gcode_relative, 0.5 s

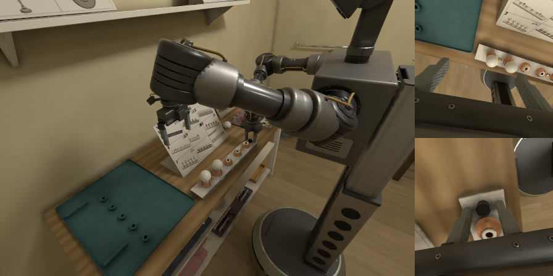R 412 -97 46, 0 0 -100, -100 9 0, 42. L 521 360 323, 0 0 -100, 0 -100 0, 110. Base. Camera 65 755 722, 50 -63 -59, -81 -58 -7

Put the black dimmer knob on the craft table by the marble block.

T1 G91 G1 X0.1 Y0.2 Z-4.9 A0.0 B0.0 C0.0 S39.8
